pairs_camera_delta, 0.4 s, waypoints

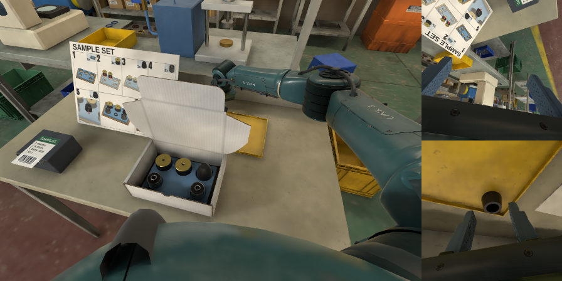R 15 -131 773, -13 34 93, -94 25 -23, 48. L -410 -203 303, -35 12 93, -84 41 -37, 110. Base. Head -17 49. Camera 549, 0 -66 -75

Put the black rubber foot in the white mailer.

R: position x=-4 y=+4 z=+17 rotation rx=+0.6 ry=-0.3 rz=-0.4 grip=+3 | L: position x=+0 y=+0 z=+0 | base forward=+0 left=+0 turn_left=+0.0
